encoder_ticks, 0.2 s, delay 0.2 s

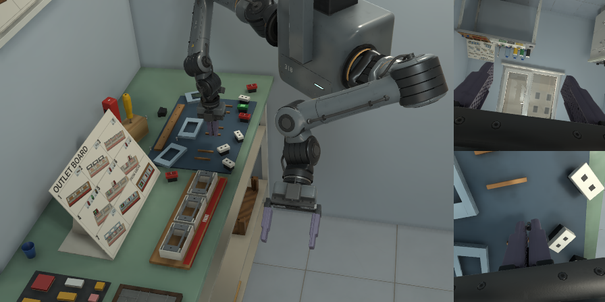R joints 56 95 -109 131 -44 -29 72, 169 -410 69, 0 0 -100, -65 76 0, 8. L joints 142 47 -147 129 -81 -39 -156, 511 431 420, 66 56 -50, -64 77 0, 94. Torso joints 605. Base. Camera 1098 1145 1403, -42 -66 -62, -81 58 -7
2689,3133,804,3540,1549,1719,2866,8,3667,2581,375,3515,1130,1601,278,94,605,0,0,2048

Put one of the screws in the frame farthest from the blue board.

2709,3131,837,3567,1485,1725,2916,0,3667,2581,375,3514,1130,1601,277,94,605,0,0,2048
